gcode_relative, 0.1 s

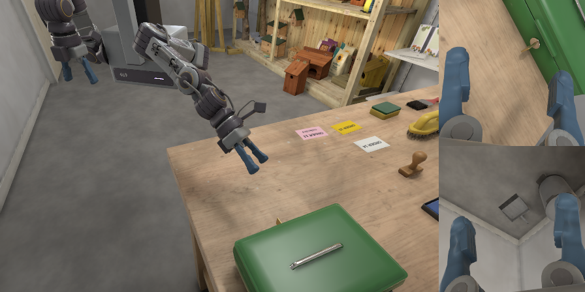R 368 -15 222, 0 0 -100, 0 100 0, 72. L 486 522 118, 38 74 -56, 91 -18 38, 72. Base. Camera 912 545 491, -76 -21 -61, -26 97 0

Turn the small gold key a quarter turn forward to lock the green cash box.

T2 G91 G1 X7.1 Y6.2 Z-7.1 A3.9 B1.7 C-5.8 S72.0
